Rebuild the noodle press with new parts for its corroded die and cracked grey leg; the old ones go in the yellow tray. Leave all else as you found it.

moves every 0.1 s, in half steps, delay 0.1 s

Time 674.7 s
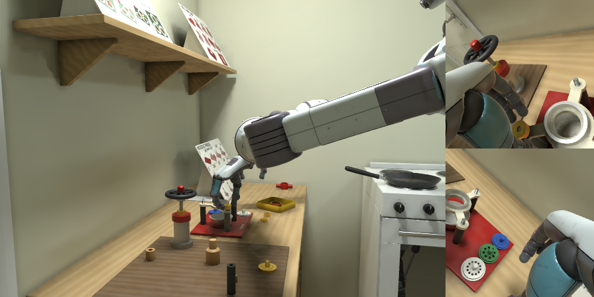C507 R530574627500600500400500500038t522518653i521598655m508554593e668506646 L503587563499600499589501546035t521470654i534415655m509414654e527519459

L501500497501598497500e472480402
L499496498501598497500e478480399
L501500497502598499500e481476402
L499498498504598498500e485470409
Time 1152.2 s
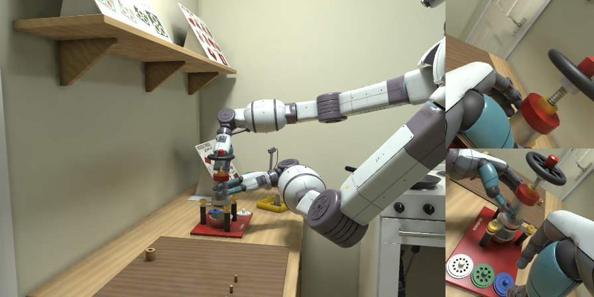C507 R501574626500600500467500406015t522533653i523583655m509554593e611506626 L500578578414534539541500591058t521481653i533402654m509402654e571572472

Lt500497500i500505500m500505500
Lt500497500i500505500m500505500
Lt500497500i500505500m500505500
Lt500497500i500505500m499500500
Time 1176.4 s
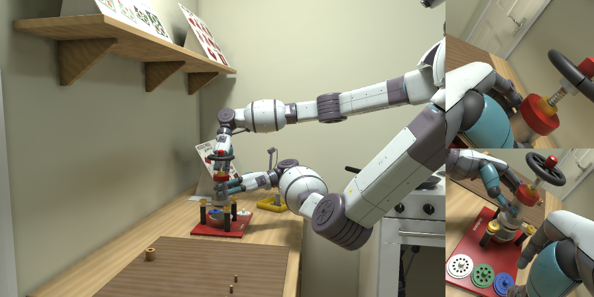C507 R501574626500600500467500406015t522533653i523583655m509554593e611506627 L500578578414534539541500591046t522477653i534411655m509410655e574575472

Lt502469492i499514496m499513495
L499500498500506500500t502471493i499514497e486496487
L500500496500514500500t502470492i498516496m499515495e475496468
L497500495500524500500e473502447
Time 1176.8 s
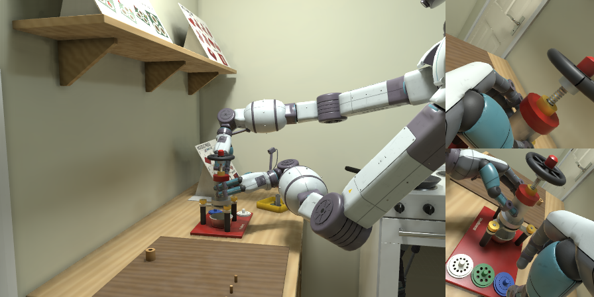C507 R501574627500600500467500406015t522533653i523583655m509554593e611506627 L500578578416534541544500590042t522474653i534411654m509410654e573574471

L496500493500532500500e473508430
L496500493500536500500e471506421
L496500493500538500500e469500417
L495500494500538500500e469496417
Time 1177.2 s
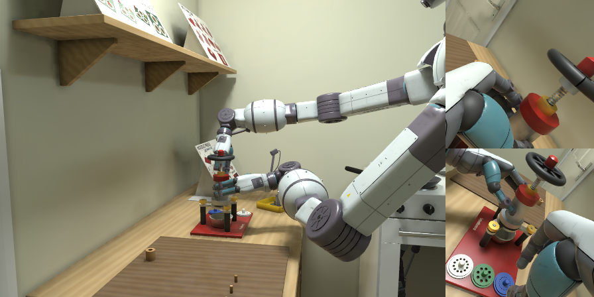C507 R501574626500600500467500406015t522533653i523583655m509554593e611506627 L500578577429534562566500576042t522474653i533411654m509411654e565575454

L495500494500538500500e468492420
L495500496500538500500e466486421
L494500496500540500500
L494500496500540500500
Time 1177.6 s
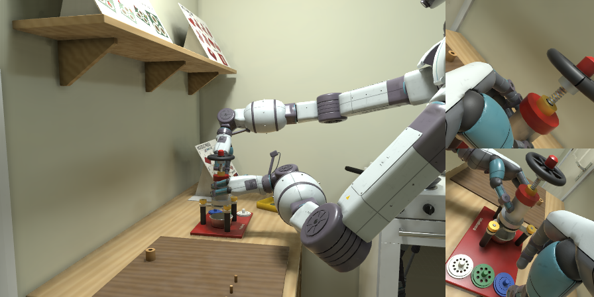C507 R501574626500600500467500406015t522533653i523583655m509554593e611506627 L499578577448534578584500555042t522474653i533411654m509411654e559572438

L494500496500538500500
L495500498500530500500e470472446
L497500499500522500500
L500500500500516500500
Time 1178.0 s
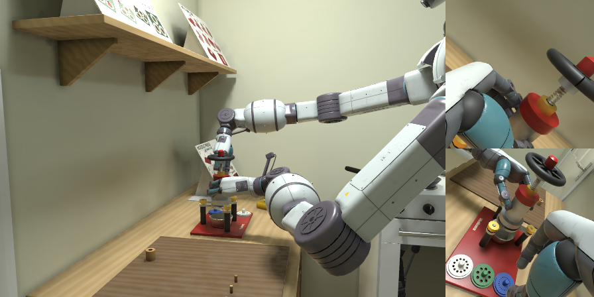C507 R501574626500600500467500406015t522533653i523583655m509554593e611506627 L499578577467534588594500535042t522473653i533411654m509411654e553567427

L500498500500512500500
L500498500500512500500
L498498501500514500500
L498500501500520500500
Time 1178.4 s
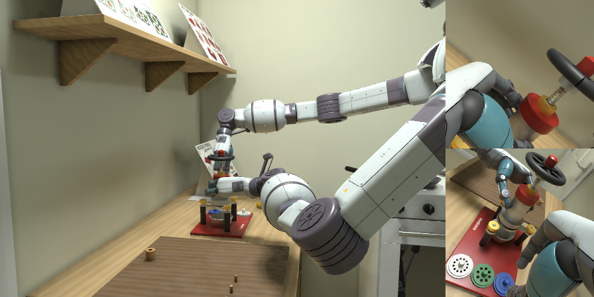C507 R501574626500600500467500406015t522533653i523583655m509554593e611506627 L498578577475534591596500527042t522473653i533411654m509411654e551565422

L496500502500530500500e470464464
L494500501500536500500e464452460
L494500501500538500500e463448463
L496500502500530500500
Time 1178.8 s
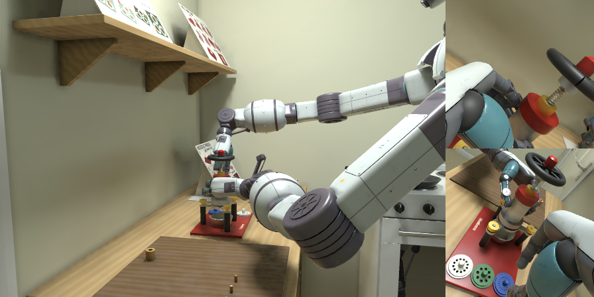C507 R501574626500600500467500406015t522533653i523583655m509554593e611506627 L498578577494534594600500507042t522473653i533411654m509410654e546559417

L498500501499522498500
L499500503500516500500
L501500502500512500500
L501500502500512500500
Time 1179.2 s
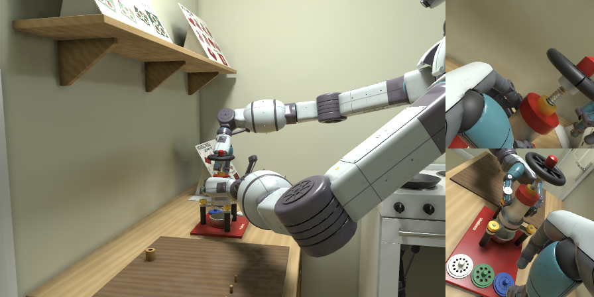C507 R501574626500600500467500406015t522533653i523583655m509554593e611506627 L498578577509534594600500490042t521473653i533411654m509410654e541551412

L499500503500512500500
L499500503500520500500
L497500504498530501500
L496500505498536501500
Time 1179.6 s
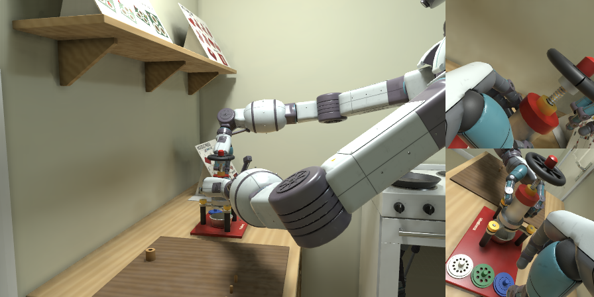C507 R501574626500600500467500406015t522533653i523583655m509554593e611506627 L498578577523534591597500476042t521473653i533411654m509410654e536544412

L496500505500538500500
L494500505500538500500
L494500505498538501500
L495500507498538501500
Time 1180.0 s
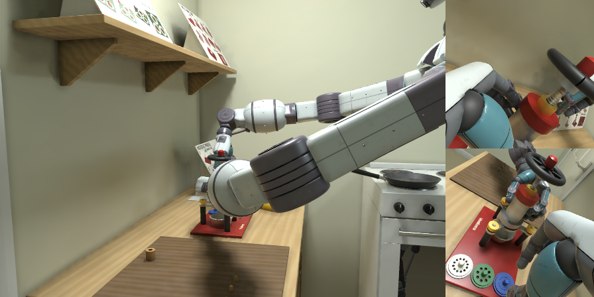C507 R501574626500600500467500406015t522533653i523583655m509554593e611506627 L497578577547534582587500450042t521473653i533411654m509410654e528529416

L496500506498538501500
L496500506498536501500e482460557
L497500508498536501500
L496500506498534501500
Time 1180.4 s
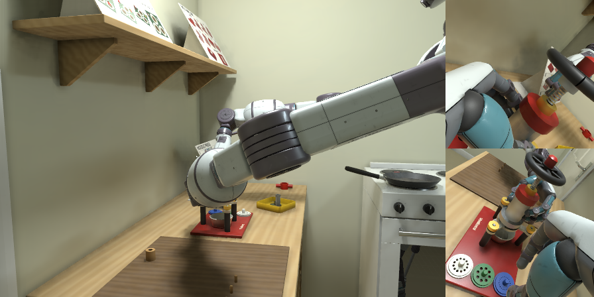C507 R501574626500600500467500406015t522533653i523583655m509554593e611506626 L497578577564534569573500431042t522473653i533411654m509410654e524521425

L498500505498530501500
L500500504500522500500
L500500504500516500500
hold
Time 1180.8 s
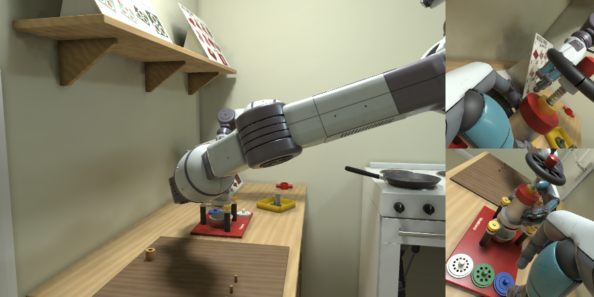C507 R501574627500600500467500406015t522533653i523583655m509554593e611506626 L496578578577534555558500419042t521473653i533411654m509410654e523518437

L503500501498504501500
hold
L503500501500500500500
hold
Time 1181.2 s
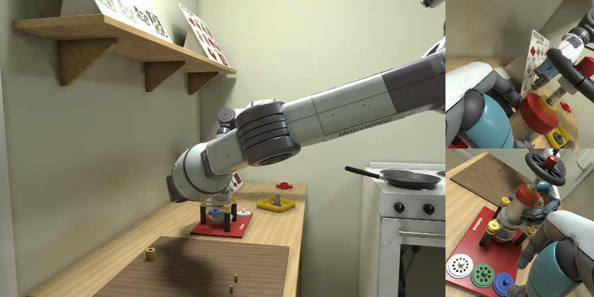C507 R501574626500600500467500406015t522533653i523583655m509554593e611506626 L496578578578534552555500417042t521473653i533411654m509410654e523517440

hold
L500500500
hold
hold
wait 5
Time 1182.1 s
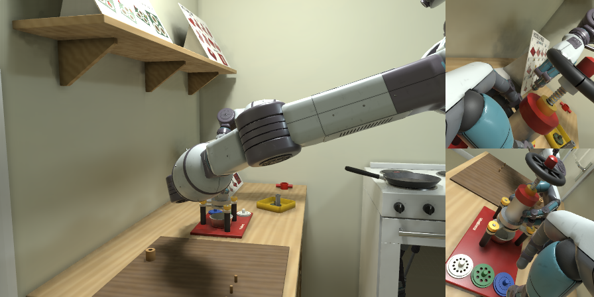C507 R501574626500600500467500406015t522533653i523583655m509554593e611506626 L496578578578534552556500417043t521474653i533411654m509410654e523517440

Lt502475494i499514497m500513497
Lt501489498i500506499m500505499
Lt500501500i500499500m499500500
Lm500499500
hold
Lt500500499i500499500m500499500
Lt500502500i500498500m500498500
Lt500507500i500494500m500494500
Lt500510500i500491500m500491500
Lt500508500i500492500
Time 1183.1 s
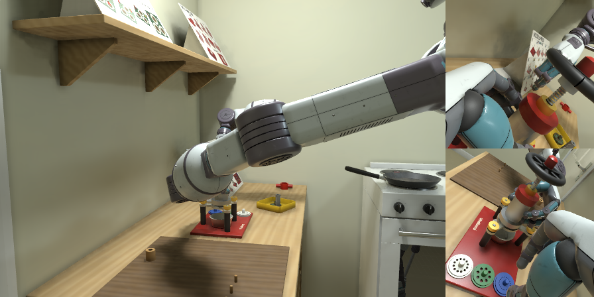C507 R501574626500600500467500406015t522533653i523583655m509554593e611506626 L496578578578534552556500417055t521480653i533405654m509404654e523518440

Li500496500
hold
Lt500499500
L502500499500494500500t500500501i500499500
L504500498500484500500
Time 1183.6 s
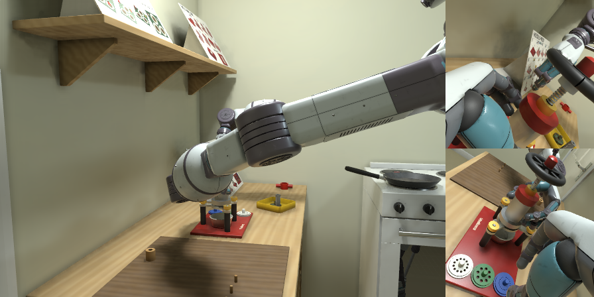C507 R501574626500600500467500406015t522533653i523583655m509554593e611506626 L496578578578534553556500417066t521485653i533399654m509399654e523518439

L506500495500474500500t500501500m500499500
L506500495500468500500
L506500495500464500500
L508500494500462500500
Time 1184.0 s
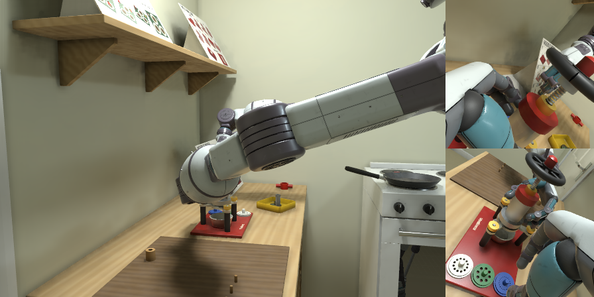C507 R501574626500600500467500406015t522533653i523583655m509554593e611506626 L497578578568534564569500427067t521486653i533398654m509398654e523519430

L508500494500462500500
L509500495500462500500
L508500498502464499500
L508502498503464501500
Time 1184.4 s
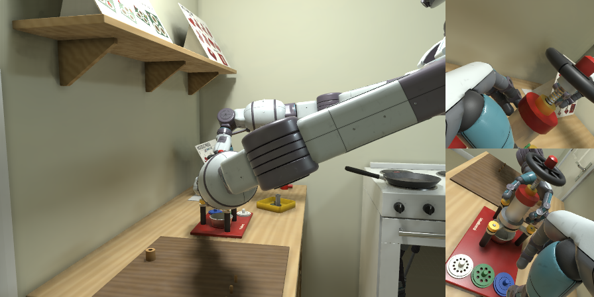C507 R501574626500600500467500406015t522533653i523583655m509554593e611506626 L497578577545535582588499452068t521486653i533398654m509398654e528529415

L508502498501462502500
L508502498500462500500
L508500498502462499500e552584496
L509502500503462501500
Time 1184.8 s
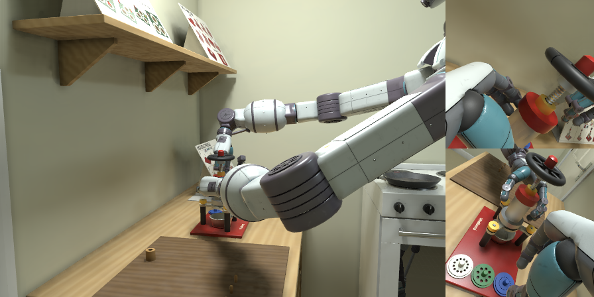C507 R501574626500600500467500406015t522533653i523583655m509554593e611506626 L498578577522535591597500477068t521486653i533398654m509398654e538547411

L507500501503462501500
L508500503500462500500
L508500503500462500500
L511502503503462501500e546558542
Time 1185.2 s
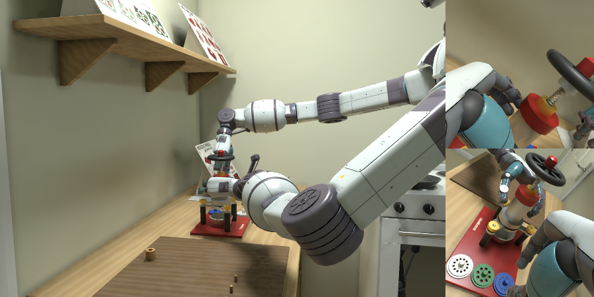C507 R501574626500600500467500406015t522533653i523583655m509554593e611506626 L498578577496535594600500504068t521486653i533398654m509398654e548561416

L509502504503462501500
L508502507501462502500
L509502509500462500500
L509502509500462500500e539536568
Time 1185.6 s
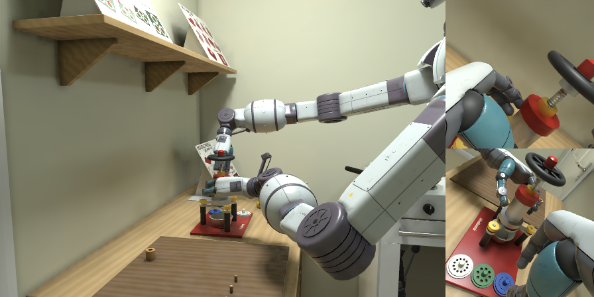C507 R501574626500600500467500406015t522533653i523583655m509554593e611506626 L499578576471535589595500531068t521486653i533398654m509398654e557571426

L508500507501462502500e535530569
L509500509501462502500e536526576
L509504509500462500500e538524579
L507500510500462500500e536518583
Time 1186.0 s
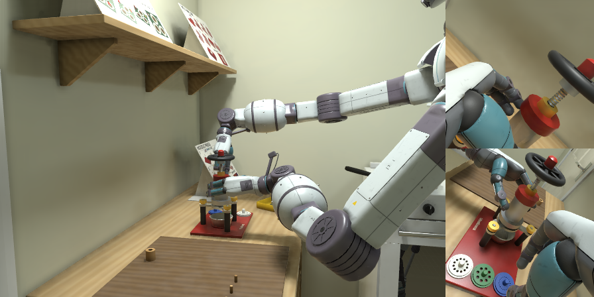C507 R501574626500600500467500406015t522533653i523583655m509554593e611506626 L499578577448534578583500555068t521486653i533398654m509398654e564577440

L507502510500460500500e535514586
L508502512500460500500e536508587
L506500512498462501500e534502588
L505500511498462501500e530496586
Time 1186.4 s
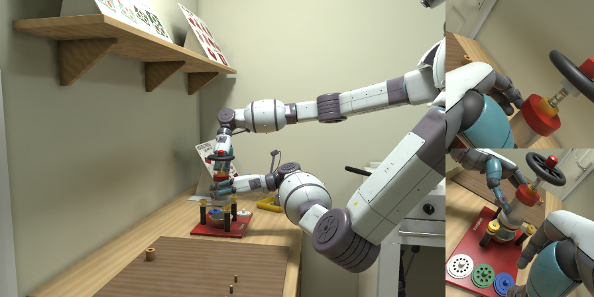C507 R501574626500600500467500406015t522533653i523583655m509554593e611506626 L500578577429534561565499576068t521486653i533398654m509398654e571578457

L505502511498466501500e527492578
L504498512501470502500e510482569
L503498510501478502500e497476551
L503502505500484500500e490478534
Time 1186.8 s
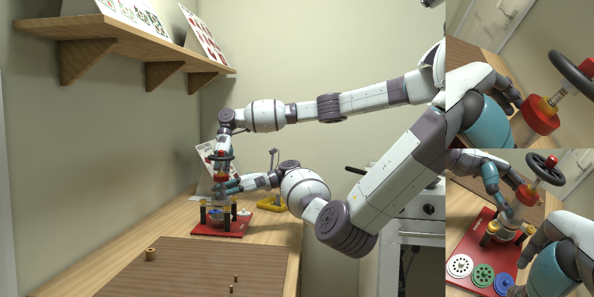C507 R501574626500600500467500406015t522533653i523583655m509554593e611506626 L500578578417534545548500588068t521486653i533398654m509398654e574577468

L501500502
hold
hold
hold
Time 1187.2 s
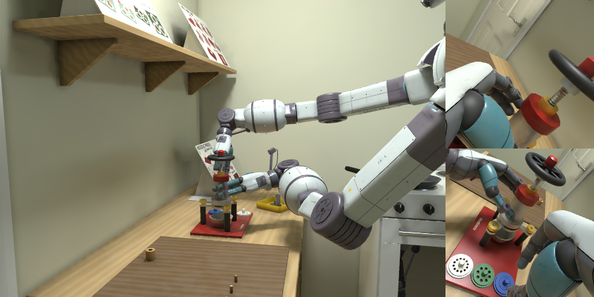C507 R501574626500600500467500406015t522533653i523583655m509554593e611506626 L500578578414534539541500591068t521486653i533398654m509398654e573574472

Lt500498500i500501500m500501500
Lt500499500i501500500m501500500e494494501
Lt501493500i500503500m500503500e487490500
Lt500499500i500501500m500501500
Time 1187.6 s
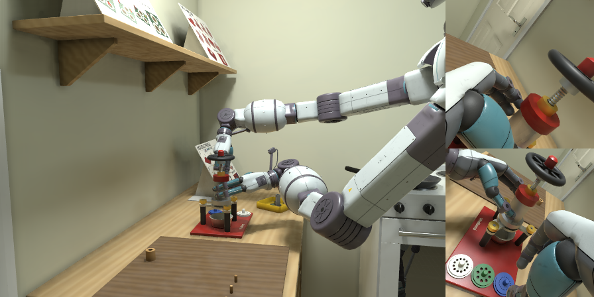C507 R501574626500600500467500406015t522533653i523583655m509554593e611506626 L500578578414534539541500591066t521485653i534399654m509398654e572573472

Lt500499500
Lt500489499i499506500m500506499
Lt500500501i500501500m500501500
Lt500499500i500503500m500503500
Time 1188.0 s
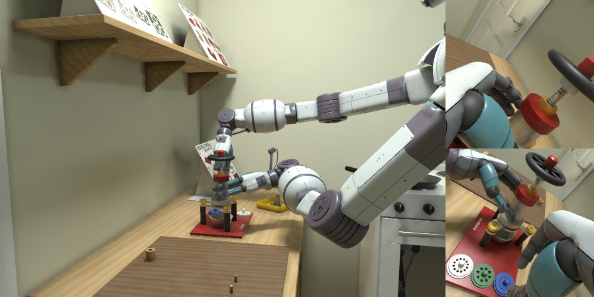C507 R501574626500600500467500406015t522533653i523583655m509554593e611506626 L500578578414534539541500591059t521480653i533401654m509401654e571573472

Lt500499500i500504500m500504500
Li500505500
Lt500496500i500505500m500505500
Lt500496500i500505500m500504500
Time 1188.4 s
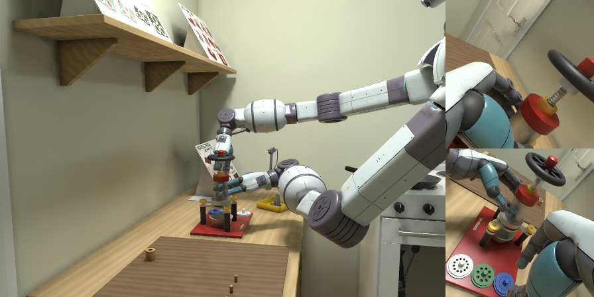C507 R501574626500600500467500406015t522533653i523583655m509554593e611506626 L500578578414534539541500591050t522477653i533407655m509406654e571573472

Li500505500m500504500
Lt500502500i501500500m500501500
Lt501491498i500504499m500504499
Lt502479496i499509498m500509498
Lt502469492i498514497m499513496
L499500498500506500500t502471493i498514497m499513496
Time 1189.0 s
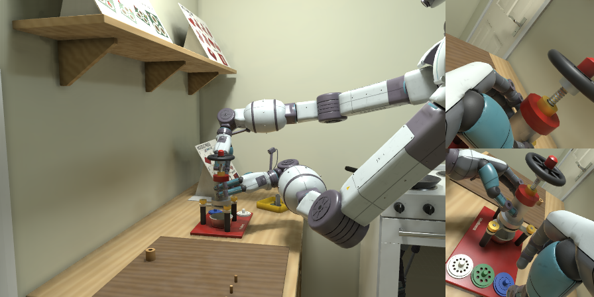C507 R501574626500600500467500406015t522533653i523583655m509554593e611506626 L500578578414534539541500591043t522474653i534410654m509410654e571573472

L498500496500514500500t502470493i498516497m499515496e497514468
L496502493500526500500e503526449
L495502494500532500500t503471492e497524432
L494502492500536500500
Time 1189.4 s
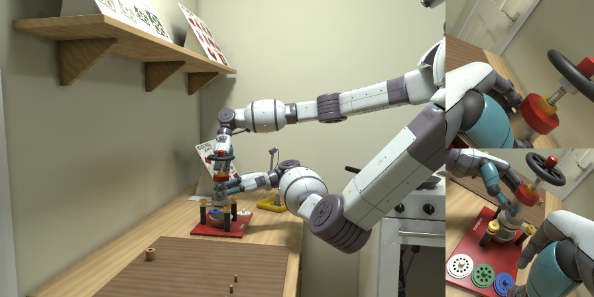C507 R501574626500600500467500406015t522533653i523583655m509554593e611506626 L500578578419534547550500587042t522473653i533411655m509410654e571576466

L493502495500538500500
L493502495500540500500
L493500495502540499500e466490416
L491500496502538499500e464484420
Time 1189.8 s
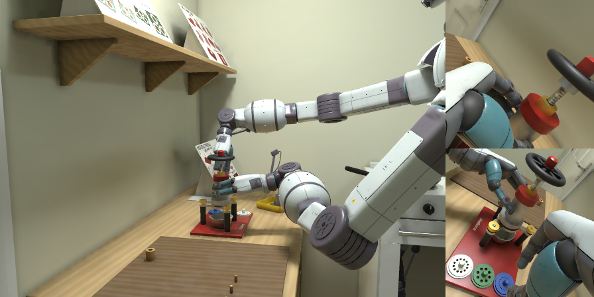C507 R501574626500600500467500406015t522533653i523583655m509554593e611506626 L500578577434535567571500570042t522473653i533411655m509410654e567577450

L492500497500538500500e464480424
L495502498500530500500e472482440
L496500500502520499500
L496500500502516499500
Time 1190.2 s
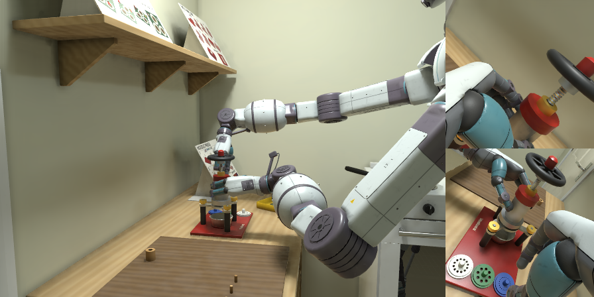C507 R501574626500600500467500406015t522533653i523583655m509554593e611506626 L499578577453535581586500551042t522473653i533411655m509410654e560574435

L498500501500514500500
L498500501500512500500
L496500502500514500500
L496500500500522500500e477478464
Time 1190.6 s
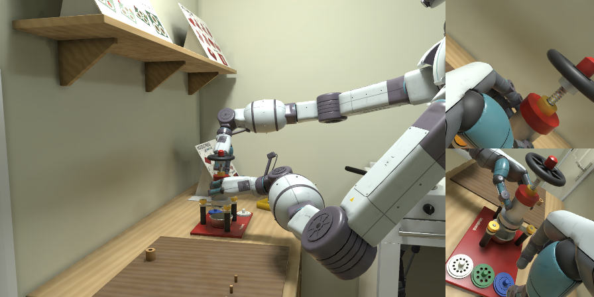C507 R501574626500600500467500406015t522533653i523583655m509554593e611506626 L499578577462535586591500541042t522473653i533411655m509410654e557571429

L494502501502530499500e467468452
L494502501502536499500e463460449
L492502502500538500500
L492502502500538500500
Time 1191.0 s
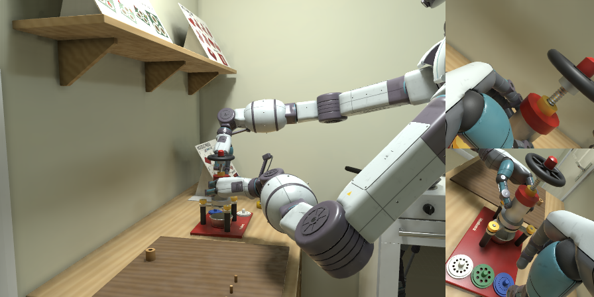C507 R501574626500600500467500406015t522533653i523583655m509554593e611506626 L499578577481534592598500520042t522473653i533411655m509410654e550564419

L493502504500538500500
L493502504499538498500
L494502505499538498500e451432478
L494502505500538500500e449426488
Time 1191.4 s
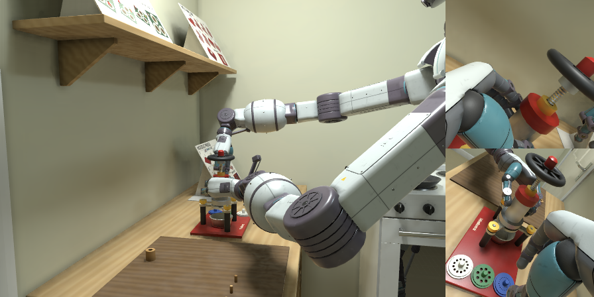C507 R501574626500600500467500406015t522533653i523583655m509554593e611506626 L498578577507534594600500493042t522473653i533411655m509410654e542552412

L495502507500540500500e449424497
L496502509499538498500t501471492i499516496
L496502509499538498500
L497500508500538500500
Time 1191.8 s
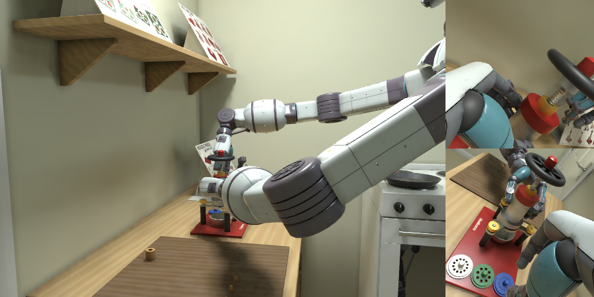C507 R501574626500600500467500406015t522533653i523583655m509554593e611506627 L497578577532534588594500466042t522473653i533411655m509410654e532537413

L498500510498538501500
L498500510498538501500
L499500512498538501500
L499502512498538501500
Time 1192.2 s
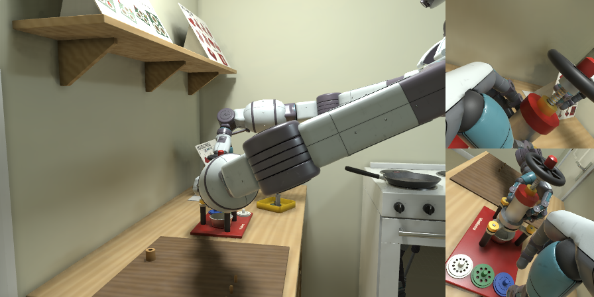C507 R501574626500600500467500406015t522533653i523583655m509554593e611506627 L497578577555534576581500442042t521473653i533410655m509410654e524522422

L499502512498538501500
L501502511498534501500
L500502509498530501500
L502500508500522500500
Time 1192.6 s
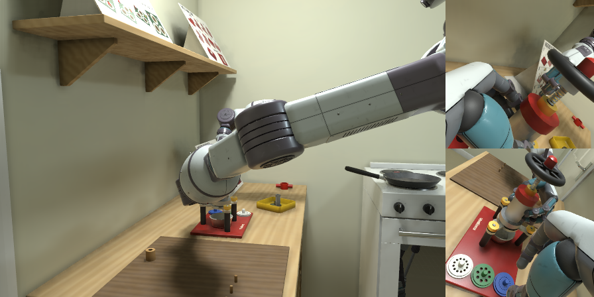C507 R501574626500600500467500406015t522533653i523583655m509554593e611506627 L496578577571534562566500425042t521473653i534411655m509410654e522516432

L503500505500516500500
L505500504
hold
hold
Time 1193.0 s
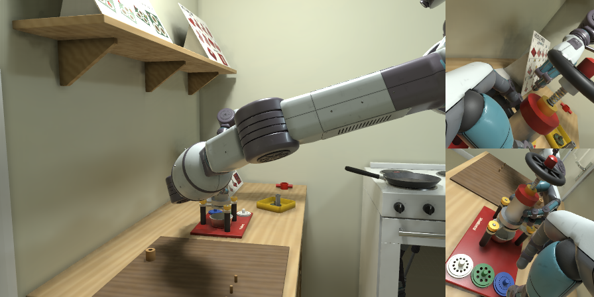C507 R501574626500600500467500406015t522533653i523583655m509554593e611506627 L496578578578534553556500417042t521473653i534411655m509410654e522515440

hold
hold
L502500499
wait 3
Lt502480496i499512498m500511497
Lt500494499i500503499m500503499
Lt500501500i500499500m500499500
hold
Lt500501500
